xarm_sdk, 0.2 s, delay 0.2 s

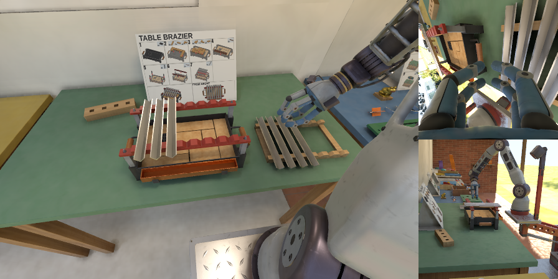R 682 -125 133, 3 70 -71, -4 -71 -70, 11, tips 18 -13 146, 18 13 147, -18 13 147, -18 -13 147. Base. Camera 308 179 503, 65 -9 -76, -14 -99 0
arm.set_servo_cartesian([682.2, -124.8, 133.2, -135.6, 0.3, -2.7])
arm.set_gripper_position(71)
arm.move_thumb(18.4, -13.4, 146.5)
arm.move_index(18.4, 13.2, 146.7)
arm.move_middle(-18.4, 13.2, 146.9)
arm.move_ring(-18.4, -13.1, 146.5)
base.move(0.0, 0.0, 0.0)

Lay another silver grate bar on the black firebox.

arm.set_servo_cartesian([678.5, -215.4, 96.6, -136.5, 0.3, -3.0])
arm.set_gripper_position(74)
arm.move_thumb(18.4, -13.5, 146.5)
arm.move_index(18.4, 13.6, 146.8)
arm.move_ring(-18.4, -13.3, 146.5)
base.move(0.0, 0.1, 0.0)
